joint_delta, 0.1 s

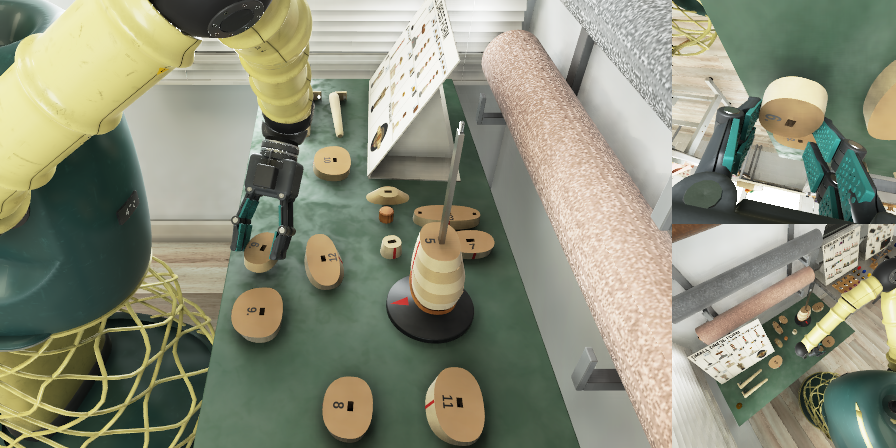R joints 131 -3 59 124 129 86 13, 410 24 55, -5 -68 -73, 100 -8 0, 55. Torso joints 405. Base. Camera 678 -607 698, -16 73 -66, 98 22 1

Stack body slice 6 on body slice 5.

R527525519488517537466485 B500500500
